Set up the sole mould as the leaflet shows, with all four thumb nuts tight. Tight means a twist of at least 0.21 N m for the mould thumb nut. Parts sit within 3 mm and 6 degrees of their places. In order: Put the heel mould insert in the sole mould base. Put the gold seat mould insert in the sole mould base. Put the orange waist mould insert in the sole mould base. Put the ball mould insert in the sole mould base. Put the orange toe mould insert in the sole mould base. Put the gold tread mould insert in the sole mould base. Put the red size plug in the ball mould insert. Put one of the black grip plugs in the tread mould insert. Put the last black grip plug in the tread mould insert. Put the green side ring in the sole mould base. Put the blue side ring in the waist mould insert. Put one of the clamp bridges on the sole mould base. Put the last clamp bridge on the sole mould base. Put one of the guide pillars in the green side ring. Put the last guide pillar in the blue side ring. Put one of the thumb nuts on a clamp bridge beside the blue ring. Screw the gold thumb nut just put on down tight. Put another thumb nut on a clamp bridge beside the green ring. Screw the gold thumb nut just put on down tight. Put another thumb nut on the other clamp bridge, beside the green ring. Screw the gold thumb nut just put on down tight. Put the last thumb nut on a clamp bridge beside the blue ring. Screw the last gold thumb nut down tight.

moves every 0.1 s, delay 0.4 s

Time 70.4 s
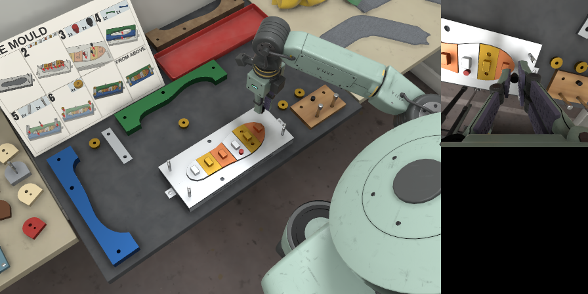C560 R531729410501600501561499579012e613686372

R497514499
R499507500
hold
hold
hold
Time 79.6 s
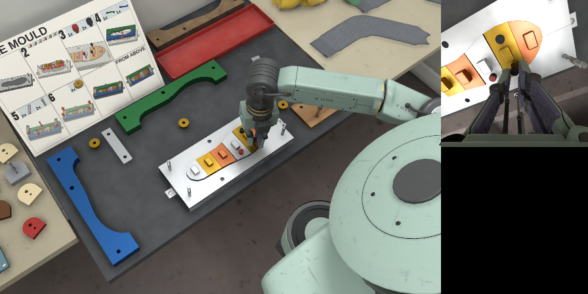C560 R530740392501600500598499520012e616681366

R499504500
R500503500
R500503500
R500503500
R500504501
hold
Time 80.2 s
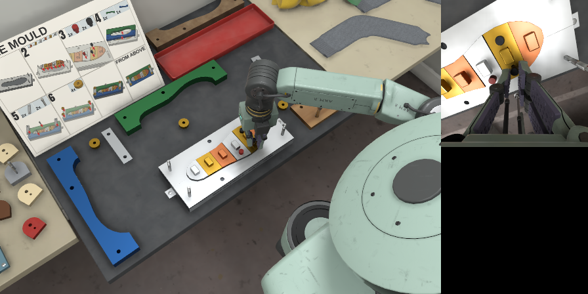C560 R529742392501600500598499520012e615681366

hold
hold
R500501500
R500503500
R500503500
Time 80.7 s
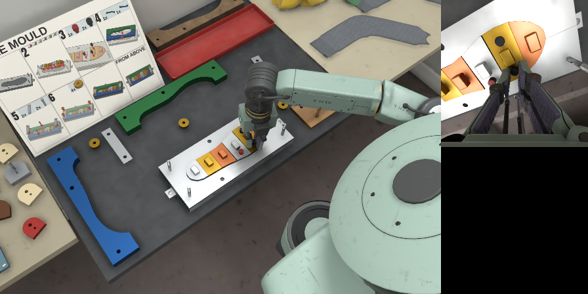C560 R529744392501600500598499520012e615682367

R500502500500500500515
R500501500500500500509
hold
hold
hold
hold
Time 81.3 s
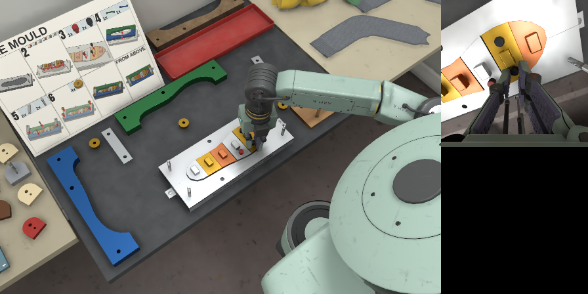C560 R529745392501600500598499520014e615682367

hold
hold
hold
R500488500
R499476500
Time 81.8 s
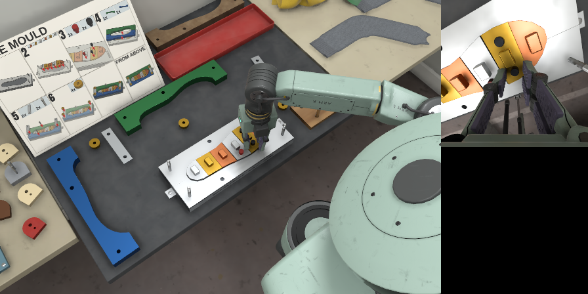C560 R529745392501600500598499520023e615682367

R498468501500499500500
R495466504500496499532
R482473514500483498500
R468484526501468497500
R457495536502457496500
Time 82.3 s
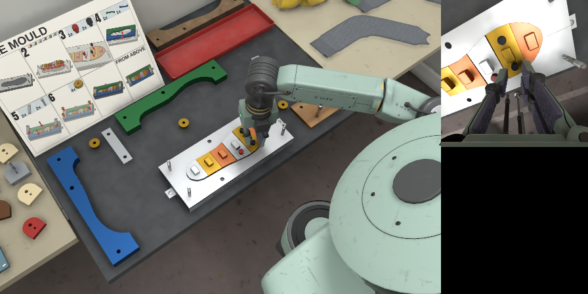C560 R529739392501600500598499520021e615680366

R452502540503452496500
R448505541505449497500
R447508540506449498500
R446511540506448499500
R447514541506449500500
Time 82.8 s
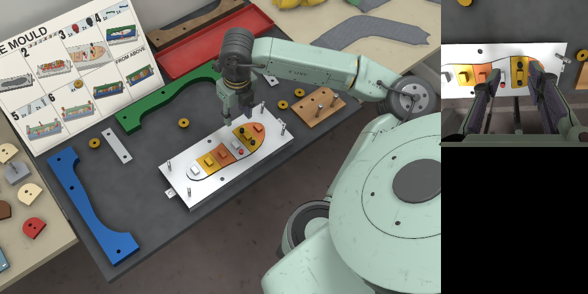C560 R514728405505600503575494566049e601678377

R450516539506453501500
R454517536506455502500
R462519529505463503500
R471520523504472503500
R483519514503483502500
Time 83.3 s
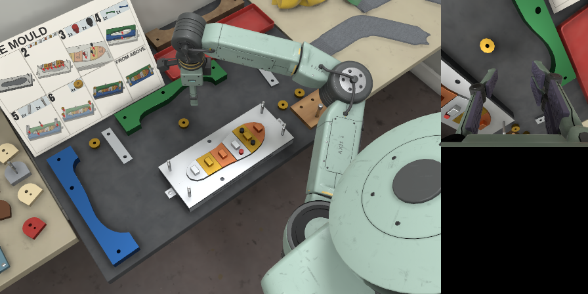C560 R487733427499599514490486598053e575687393

R492515507502491501500
R497509503
hold
hold
hold
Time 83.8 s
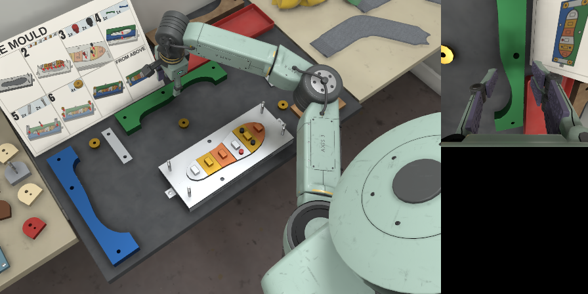C560 R471743439488598516443480579053e562696398

hold
R499507500
R499513500
R499516500
R500514501
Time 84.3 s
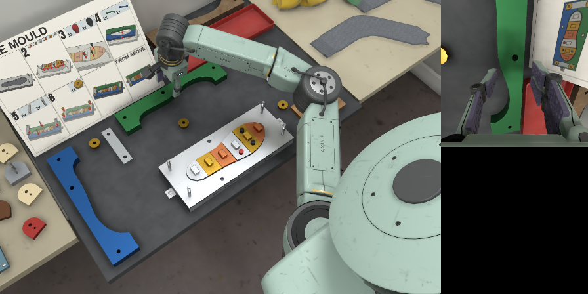C560 R471744440488598517441479578053e562698398

R500510501
R500506500500500500465
hold
hold
hold
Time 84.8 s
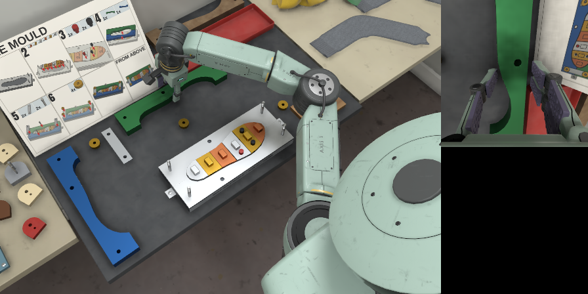C560 R470751440488598517441479578053e562701399

hold
hold
R500499500
R500494500
R500488500
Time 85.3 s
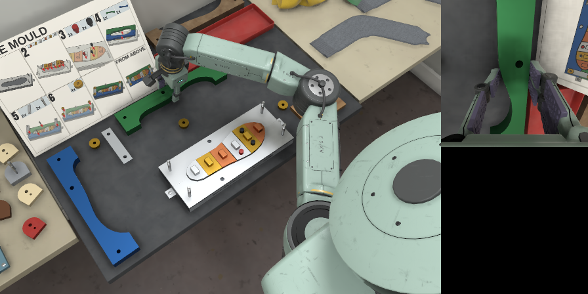C560 R470752440488598517441479578044e562701399

R499481500
R499477500
R499478501
R501481500
R501485499
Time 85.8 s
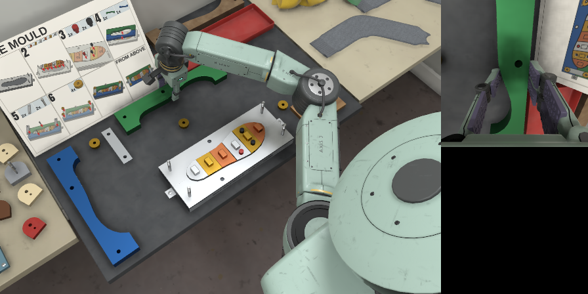C560 R471749440489598516441480578042e562700399

hold
hold
hold
R505490494499500500500
R511483487
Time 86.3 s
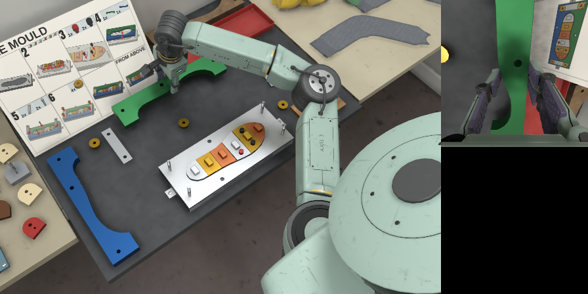C560 R470742440488598517441479578041e561696398

R520476477498500499500
R528475469497500497500
R534474463497500496500e528489493
R537475459496500496500e530490491
R538477456495500496500e531489489
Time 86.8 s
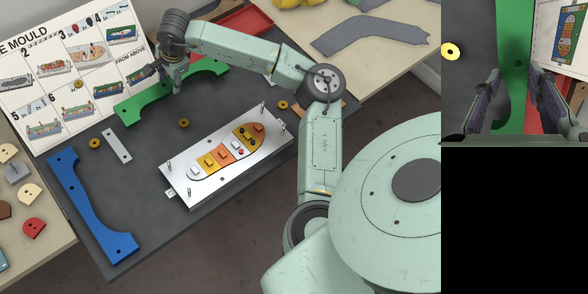C560 R473738437488598516441480579041e563695398

R537480456495500496500e529489488
R533484459496500496500e526491489
R530490464496500496500e522494490
R525500471496500496500e519499492
R519507478e515503494
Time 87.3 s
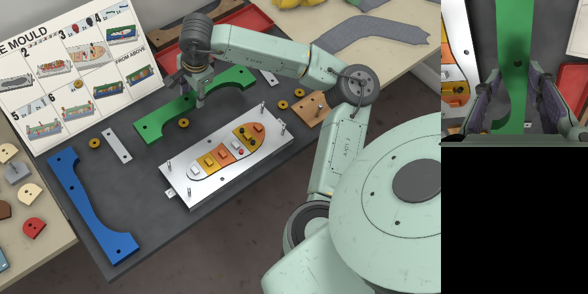C560 R491726415495599510441489580041e579689393

R510510487498500499500e510505497
R504509495
R500504499
hold
hold
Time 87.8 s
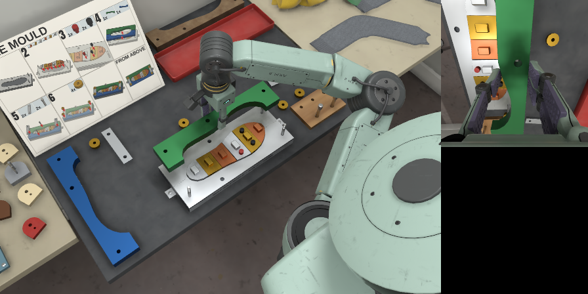C560 R504727399500600505441496580041e591687387

hold
R501498500
R501499499499500500500
R500499499
R500499499
hold
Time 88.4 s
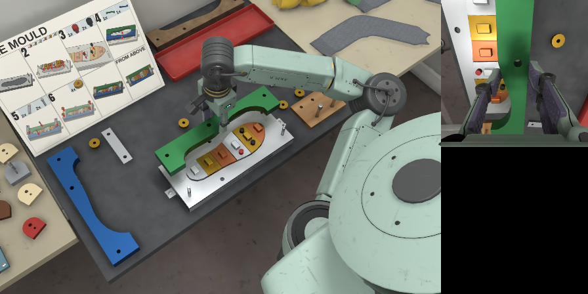C560 R504729399500600504441497580041e592689387

R500498500
R500498500
hold
R500499499
R500499499
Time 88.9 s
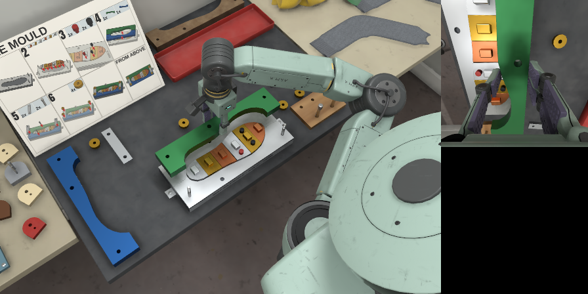C560 R505730398500600503440497580041e592689387

hold
R501497500
hold
hold
R500502500
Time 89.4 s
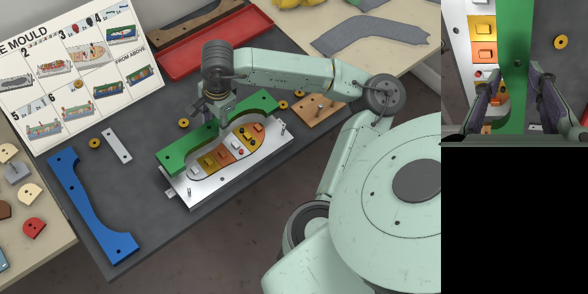C560 R504731398500600504441497580041e592690388

R500508499
R500512500
R500513500
R499512500
R499510500
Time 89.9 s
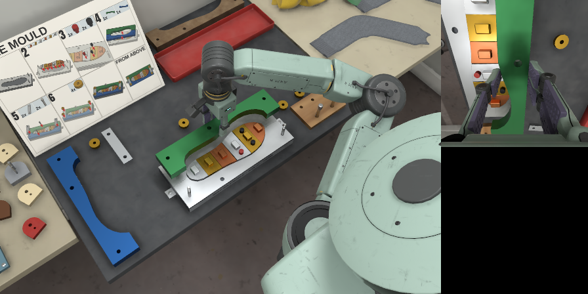C560 R505732398500600504440497580041e592690388

R500505500
R500502500500500501500
R500502500
R500502499
R500501499
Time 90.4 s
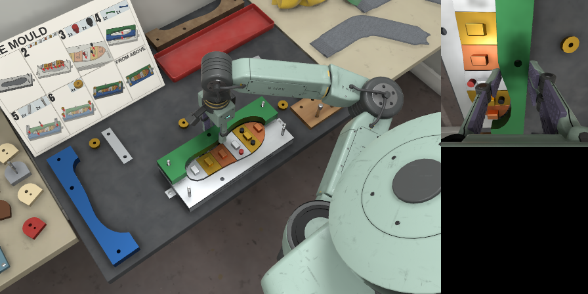C560 R504741398501600503440498580041e593694388

hold
hold
R500502500500500500515
R500502500500500500510
hold
hold
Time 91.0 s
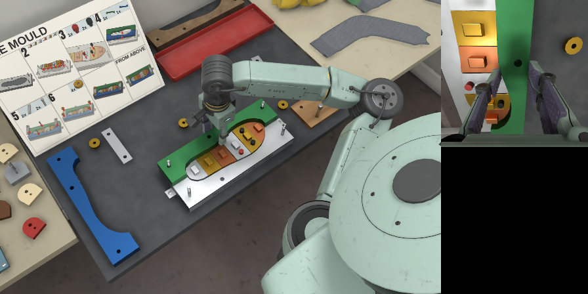C560 R504743398500600503440497580041e593695389

hold
hold
hold
hold
R501490500
R501479500
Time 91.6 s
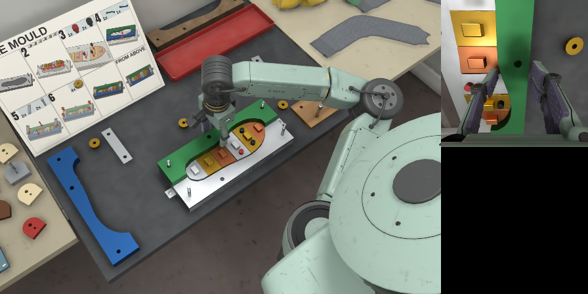C560 R504743398500600503440497580052e593696389

R498472499500499500500
R493470497500497500505
R480475488500490500500
R467483479500482500500
R456492472499475500497
R451498468499472500500
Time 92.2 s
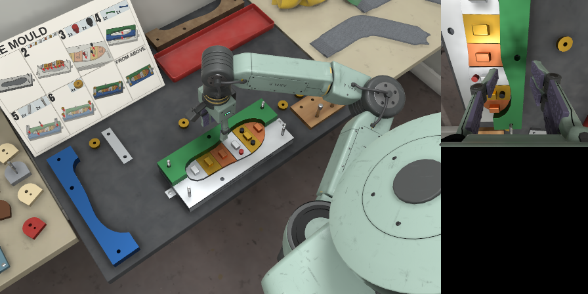C560 R504734398500600503440497580052e593692388

R448502467500471500500
R446503466500471500500
R448505467499471500500
R448507467499470500500
R448508467500470500500
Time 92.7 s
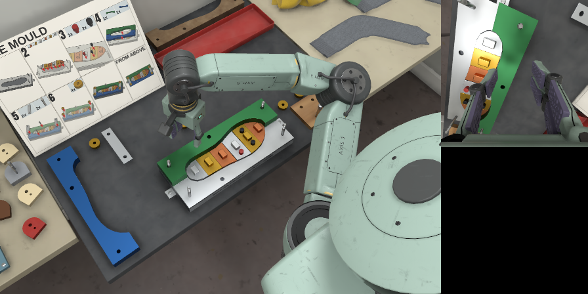C560 R486728387499600502416498554054e574688394

R450509468500472500500
R449511467499472501500
R451514468499472501500
R453516469500473500500
R456517471501476500500
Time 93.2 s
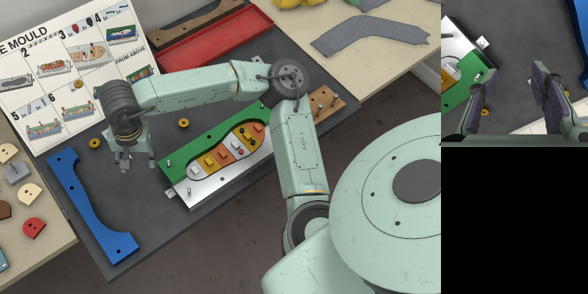C560 R454731367500600501400500495054e541689396

R466517478500482501500
R474518485500486501500
R485515492500491501500
R492512496500495501500
hold
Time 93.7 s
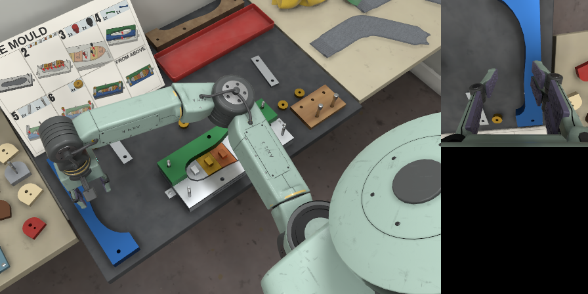C560 R428739351501600500414501449054e511694388

hold
R500500501
hold
R500502500
R500510500
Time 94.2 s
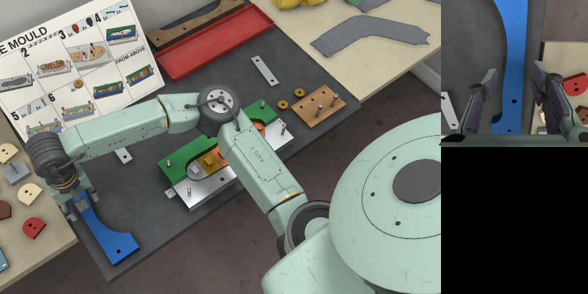C560 R422745348500600500421500439054e504697384

R500517501
R500517501
R501512501500500500465
hold
R500501500
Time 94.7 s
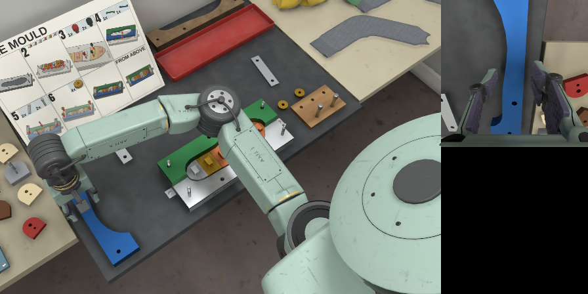C560 R422747348500600500420500439054e504698384

hold
hold
hold
hold
hold
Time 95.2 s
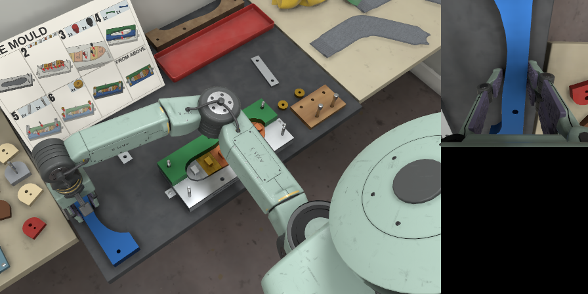C560 R422752348500600500420500439035e504701385

R500499500
R501494501
R501487500
R500479499
R500475498
R500475499
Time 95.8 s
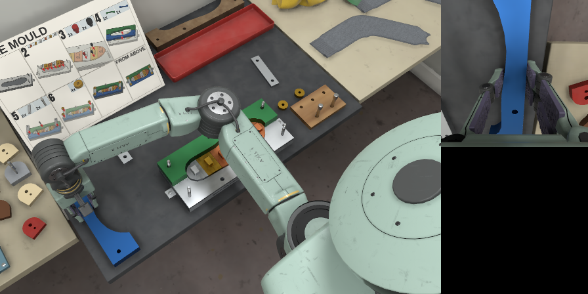C560 R422752348500600500420500440034e504701385

R500480499
R500488499
hold
hold
R504489501501505500500
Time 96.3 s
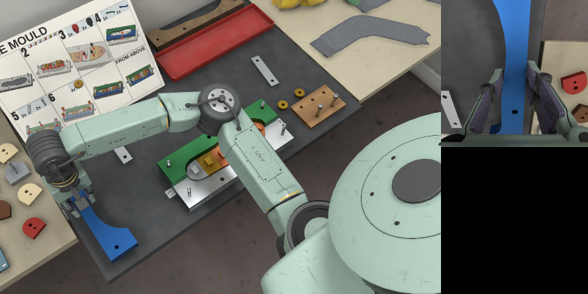C560 R422743348500600500420500439034e504697384

R509481503501512500500
R516478505501521500500
R522480507500529500500
R525484509500533500500
R526486509500535500500
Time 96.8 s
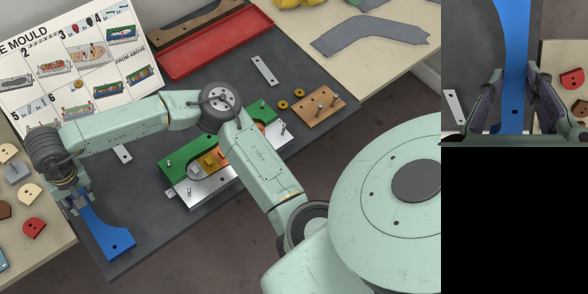C560 R423741348500600500419500442034e505695384

R527487509500536500500
R527488509500535499500
R527489510500535499500
R528490510500536499500
R528491509500536499500
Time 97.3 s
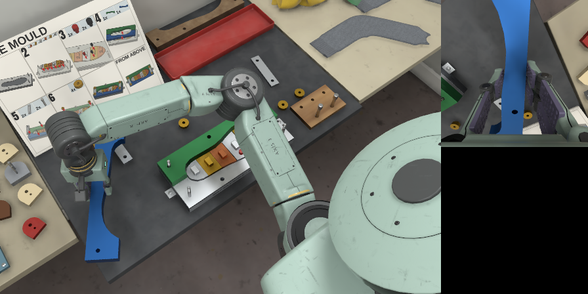C560 R436732352499600500400499501034e516688388

R528491508500536499500
R527491508500535500500
R527491508500536500500e527498505
R527492508500536499500e523505506
R526493508500535499500
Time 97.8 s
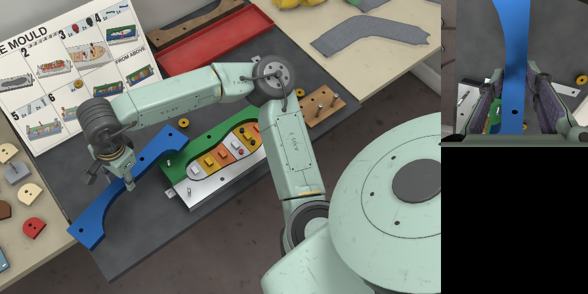C560 R451728357500600500424500565034e532681391

R527494508499536499500e528496501
R527493508499536499500e527503503
R527494508499536499500e529499500
R526495508500536499500
R526495508500535500500e529500498
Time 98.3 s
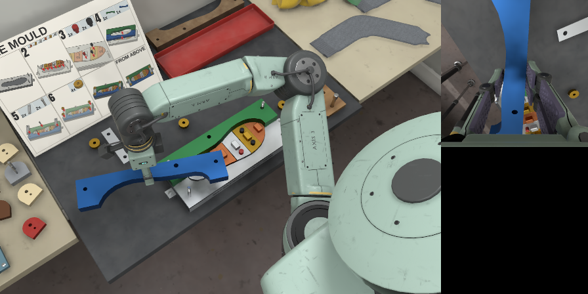C560 R465726361499600501483499599034e548678393

R527495509500535500500e529506500
R527496510499536500500
R526495509499536499500e532493491
R528495508499536499500e530503494
R528496509499536500500e532504492
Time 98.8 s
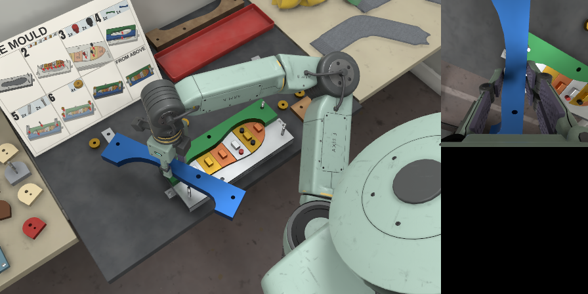C560 R480725365499600501551500586034e564677392

R528497509499536500500
R528496509500536500500e532500488
R528496509500536500500e531506490
R527498509499535500500e530502486
R527499508499535500500
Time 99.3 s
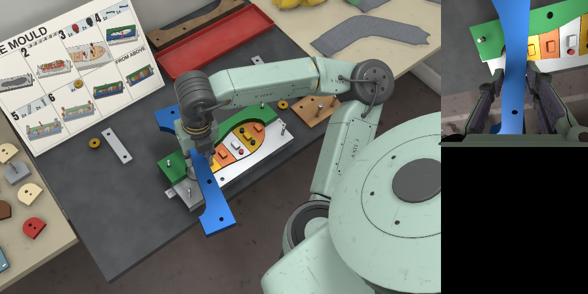C560 R495724370499600500594501533034e581677387

R526498507500535500500e529499482
R526500507500534500500e526509487
R523502507500531500500e525506486
R519503506500526500500e521499484
R515504505500521500500e517497485
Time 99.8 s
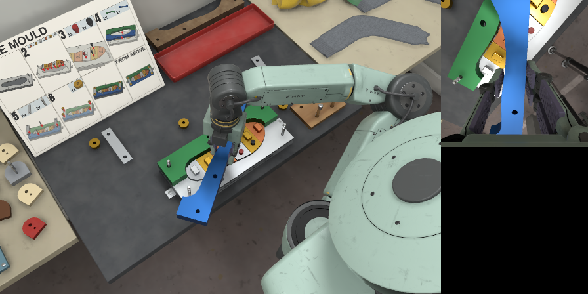C560 R508725374499600500596501471034e598676378

R511505504500514501500e512499488
R507505502500508501500
R503502500
R501498500500501500500
hold
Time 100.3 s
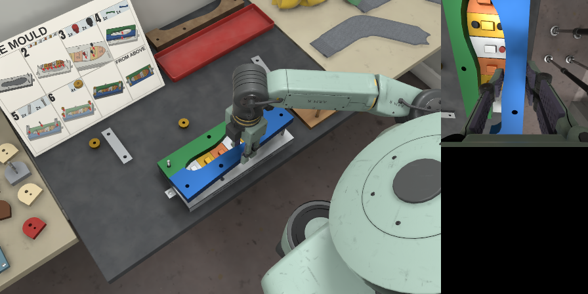C560 R521728377500600501563501422034e610677370

hold
R500499500501500501500
R501501501
R501502501
R500500501
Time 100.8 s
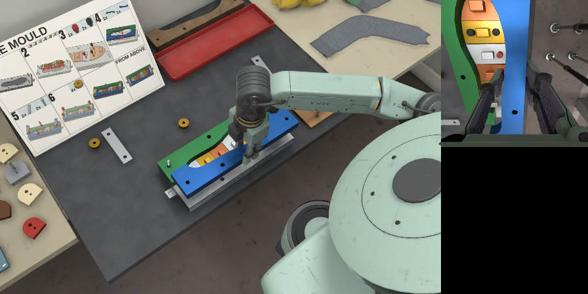C560 R522730378500600500559500419034e612677368

R499498500
hold
R500498500
R500499500
R500500500
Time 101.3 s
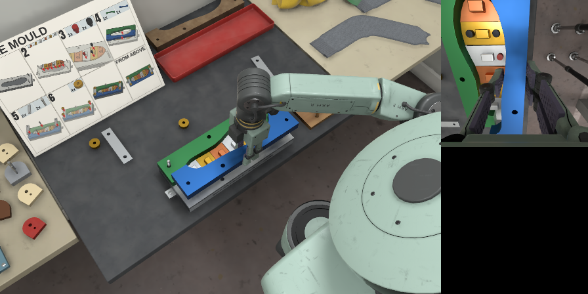C560 R522732378500600501559501419034e612678368

R500499500
hold
hold
R501502500
R501508500
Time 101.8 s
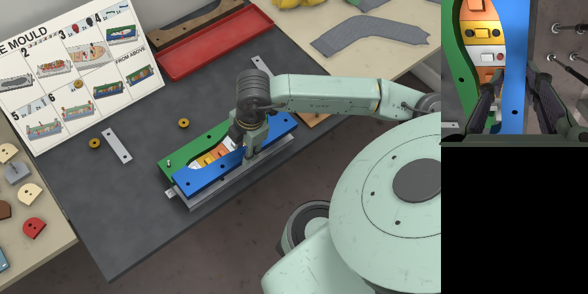C560 R522733378500600501559501419034e612678368

R501513500
R500514500
R500512500
R500509500
R500505499
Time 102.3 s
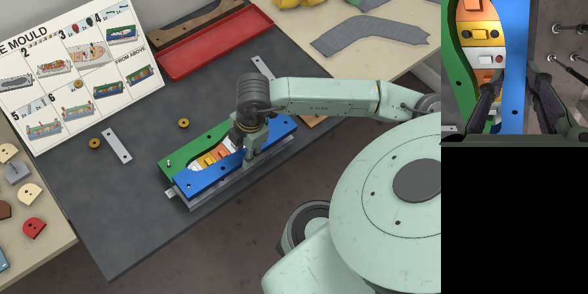C560 R522736378500600501559501419034e612679368

R500502499
R500501499
R500501499
R500500499
hold
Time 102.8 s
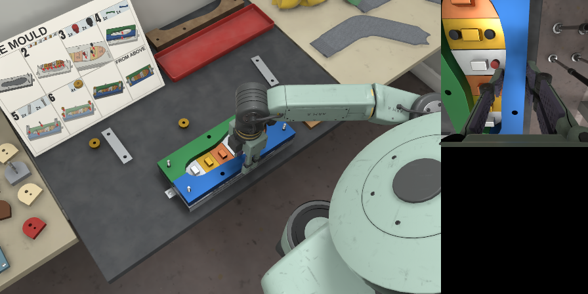C560 R522743378500600501559501419034e613682370

hold
R500502500500500500514
R500502500500500500511
hold
hold
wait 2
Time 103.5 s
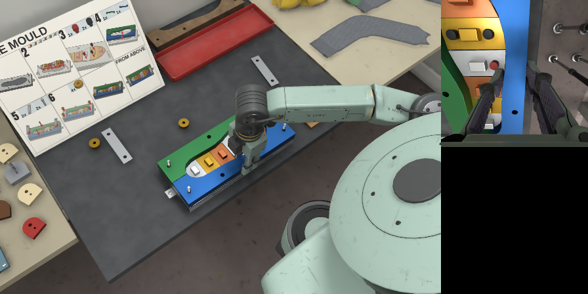C560 R522744378500600501559501419034e613682370

hold
hold
R500489499
R500477500
R500469503500498500500
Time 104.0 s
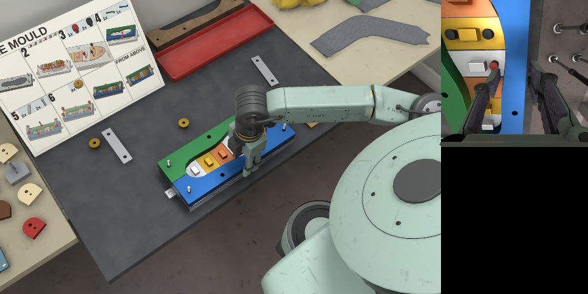C560 R522745378500600501559501419045e613682370

R501467508500496500504e499496499
R504476524500488500500
R508486543500479500500
R511494556499474500500
R513498562500471499500
